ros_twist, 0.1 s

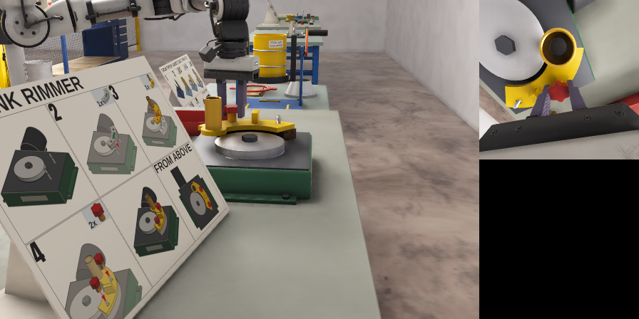R 768 -131 116, 0 0 -100, -97 24 0, 32. Base. Camera 929 -1251 369, -12 94 -31, 99 13 -1

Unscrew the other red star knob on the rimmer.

twist: {linear: {x: 0.000, y: 0.000, z: 0.000}, angular: {x: -0.02, y: 0.01, z: 0.44}}
gripper: {position: 0.046}
cmd_vel: {linear: {x: 0.000, y: 0.000}, angular: {z: 0.00}}
